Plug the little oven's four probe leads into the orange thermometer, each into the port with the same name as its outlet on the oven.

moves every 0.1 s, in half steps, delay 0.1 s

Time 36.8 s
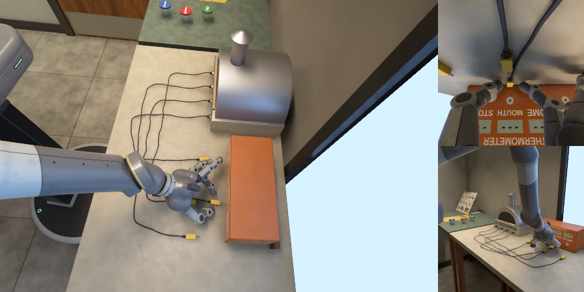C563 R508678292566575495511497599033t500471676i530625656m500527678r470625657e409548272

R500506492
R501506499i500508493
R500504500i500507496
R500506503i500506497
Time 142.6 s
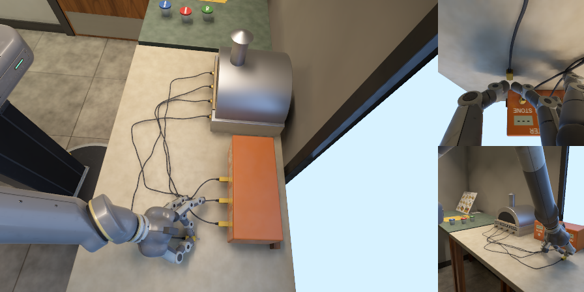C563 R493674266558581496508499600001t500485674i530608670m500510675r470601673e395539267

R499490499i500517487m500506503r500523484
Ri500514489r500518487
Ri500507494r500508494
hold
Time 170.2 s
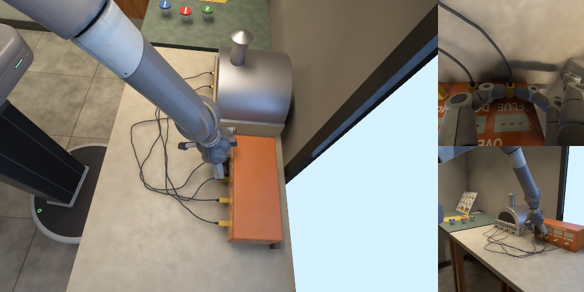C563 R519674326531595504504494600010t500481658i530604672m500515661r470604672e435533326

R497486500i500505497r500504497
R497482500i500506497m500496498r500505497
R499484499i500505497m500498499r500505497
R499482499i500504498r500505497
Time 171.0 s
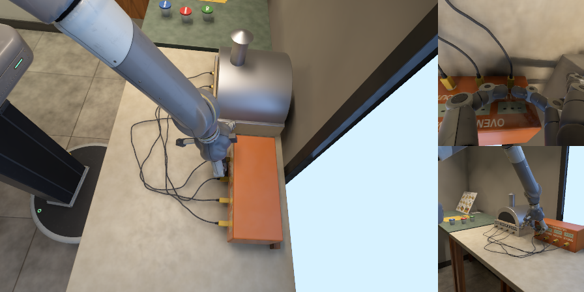C563 R518667325531595504504494600004t500483657i530613666m500510659r470613666e432528326

R492490488t500505501
R489492488t500504500
R491494487t500504500
R493496490t500501499i500500501m500497499r500499500
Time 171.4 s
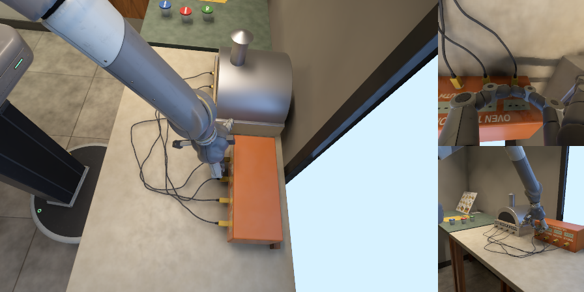C563 R516665322531595504505494600000t500488658i530624657m500508660r470624657e430526324

R496498493i500496503r500497502
R499498499i500494505r500495504
Ri500496503r500496504
Rr500496504
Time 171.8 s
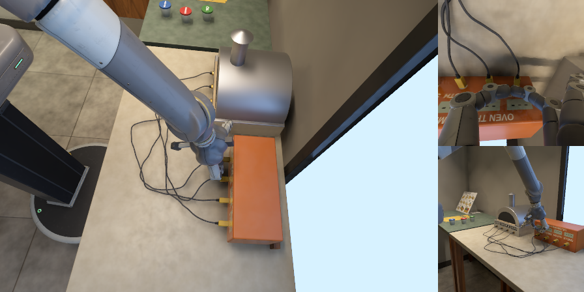C563 R515665321531595504504494600000t500487658i530616664m500507660r470621660e429526323

R499498499t500501500i500505496r500496503
R492492494t500490507i500508493m500511508r500499501
R483484491t500465517i500509493m500538517r500504496
R475476490t500450516i500509492m500559516r500507494
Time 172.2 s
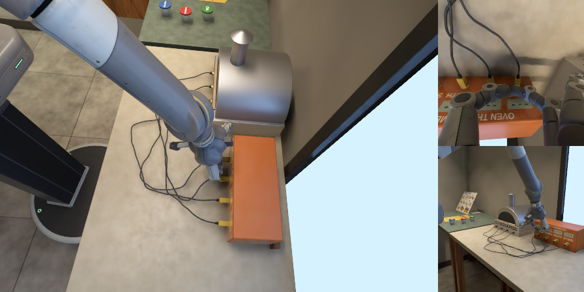C563 R514663320531595504504494600006t500483662i530618663m500512665r470618663e428525322

R469472490t500451510i500505496m500550508r500506495
R468470488t500467503i500503497m500530501
R467470490
R464470490t500493499
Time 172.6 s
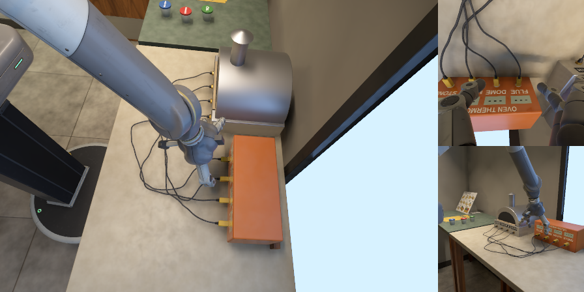C563 R507657318531595504505494600114t500431677i530623658m500568678r470625657e423519321

R459470491i500503497e466468501
R458470492i500504496
R458472492
R458474492
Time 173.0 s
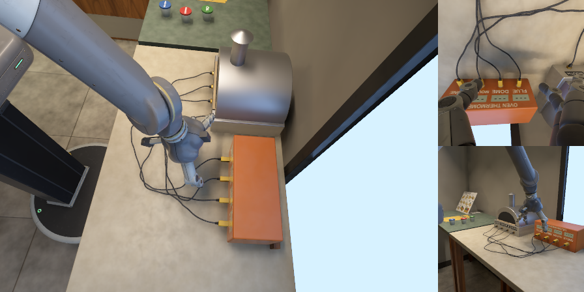C563 R499650316531595504505494600118t500428676i530622660m500570678r470625657e415511320

R459476494
R459478497
R459482497
R463484495
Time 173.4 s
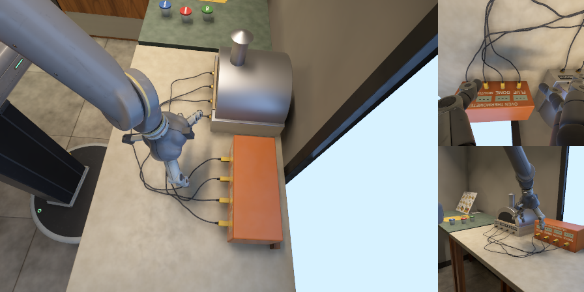C563 R489645314531595504505494600119t500428676i530622659m500570678r470625657e406505320

R470488497
R483494499
hold
hold
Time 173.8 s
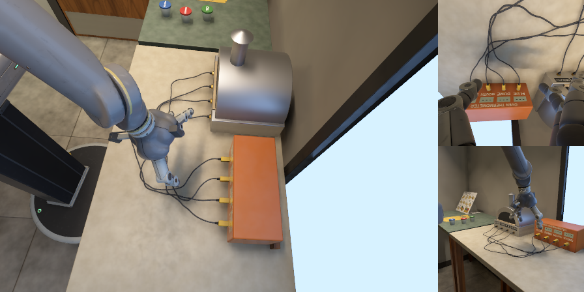C563 R484643314531595504505494600119t500428676i530622659m500570678r470625657e401502320

hold
hold
hold
hold
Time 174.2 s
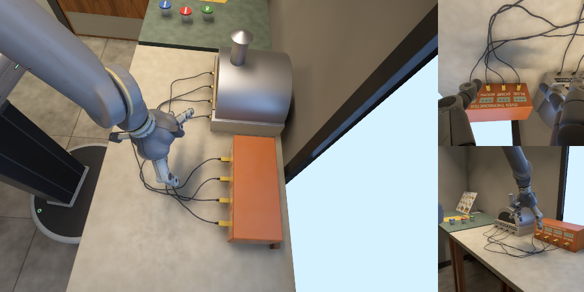C563 R484643314531595504505494600119t500428676i530622659m500570678r470625657e401502320

hold
hold
hold
hold
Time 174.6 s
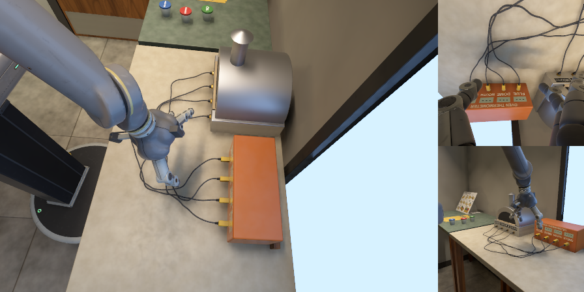C563 R484643314531595504505494600119t500428676i530622659m500570678r470625657e401502320

done
